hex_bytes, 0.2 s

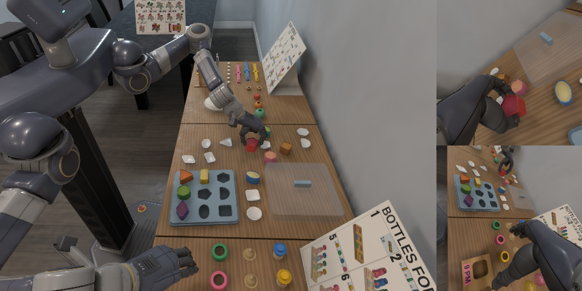R -125 546 186, 0 100 0, 68 0 73, 96, tips 15 -12 123, 21 106 124, 4 106 125, -13 107 122, -28 104 102. L 120 660 721, 0 100 0, -100 0 -6, 38, tips 15 -21 124, 24 -74 126, 6 -74 125, -10 -42 56, -22 -42 51. Camera 759, -1 68 73, 100 2 0

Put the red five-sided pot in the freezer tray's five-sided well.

8008008008008008000008008008008008008008008008008008008008008008008FE92D8077EB80281BC10800800800800800800800800800800800800800800800
